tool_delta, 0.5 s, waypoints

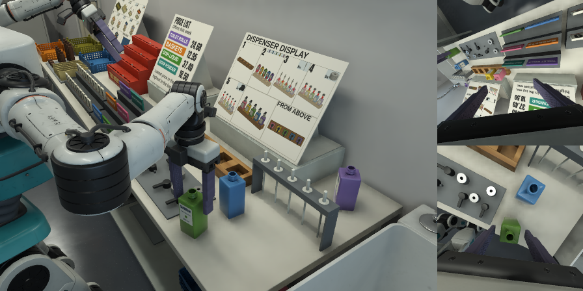R -62 529 641, 0 100 0, 78 0 -62, 82. L -356 355 1237, 59 77 -22, -32 48 81, 128. Base. Camera 1445, 0 51 86, 100 0 0

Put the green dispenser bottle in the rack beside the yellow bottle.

R500500517500500501498 B500500500
